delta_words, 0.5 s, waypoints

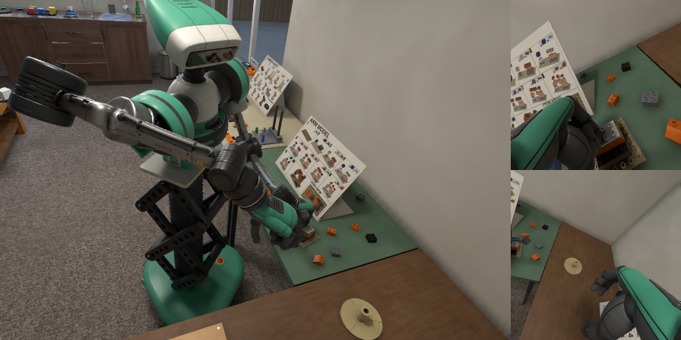R 92 492 406, 0 100 0, 100 0 -3, 50, tips 15 14 124, 24 79 125, 7 79 125, -10 41 66, -21 39 59. L 282 817 762, 20 98 -3, -79 14 -59, 0, tips 21 -44 80, 17 -47 124, 6 -44 75, -10 -40 66, -22 -38 60. Base. Camera 884, 7 60 79, 99 -11 0

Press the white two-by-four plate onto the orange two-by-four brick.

R right 1 close 1t500499500i500500500m500500500r500500499l501500500 L down 10 tipaway 0t500500499i500499501m500500499r500500500l500500500 B500500500
